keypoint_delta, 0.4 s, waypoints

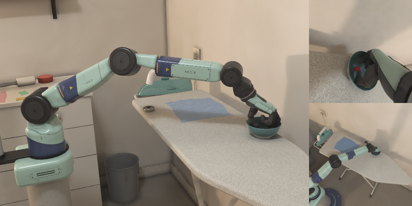R 362 521 1197, 0 100 0, 99 0 -16, 15, tips 17 26 106, 18 68 108, 7 43 71, -10 41 63, -21 40 57. Camera 1418, -2 32 95, 100 5 0

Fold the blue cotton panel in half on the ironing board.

R497437503498499498507499497t500500501i500500500m500500502r500500502l500500502
